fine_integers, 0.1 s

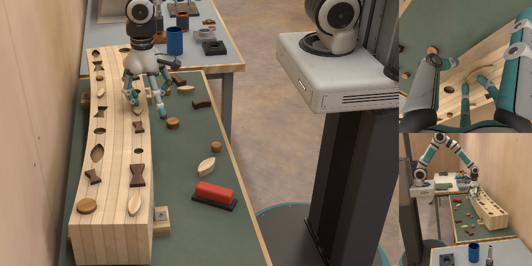R 548 -16 171, 0 0 -100, 100 -1 0, 52, tips 0 -35 146, 111 -36 130, 20 27 146, -20 27 146, -112 -37 130. Base. Camera 580 1144 826, -13 -82 -56, -99 15 0
54765,-1569,17100,-22272,-22148,8,5221,0,-3461,14648,11148,-3623,13049,1990,2708,14580,-2019,2748,14586,-11169,-3651,13009,0,0,0

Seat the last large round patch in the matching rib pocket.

54768,-1481,17508,-22261,-22149,34,5339,0,-3528,14626,11348,-3723,12849,2015,2787,14614,-2019,2748,14686,-11270,-3651,12909,0,-2,0
